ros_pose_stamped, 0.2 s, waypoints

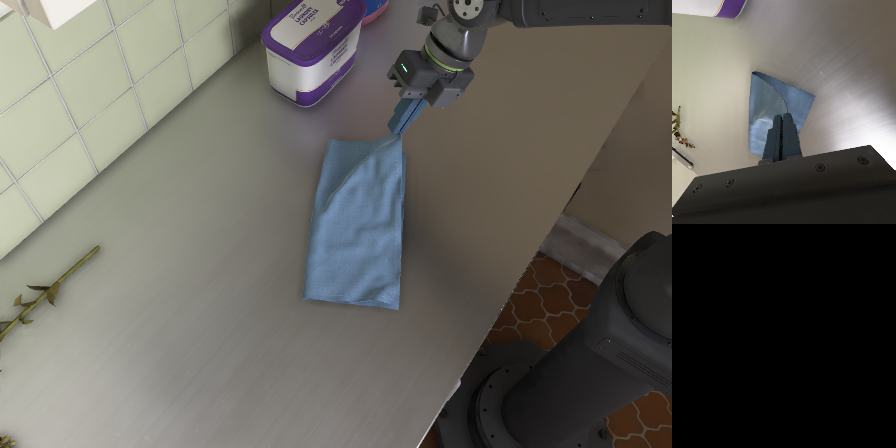R 499 86 89, 20 33 -92, -47 -79 -39, 2. Camera 258 660 812, 26 -44 -86, -82 -57 5
pose: {position: {x: 0.4986, y: 0.0860, z: 0.0888}, orientation: {x: -0.944, y: 0.262, z: -0.055, w: 0.192}}
gripper: {position: 0.0015}

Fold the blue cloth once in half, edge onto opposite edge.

pose: {position: {x: 0.4926, y: 0.0763, z: 0.0645}, orientation: {x: -0.932, y: 0.264, z: -0.067, w: 0.241}}
gripper: {position: 0.0000}
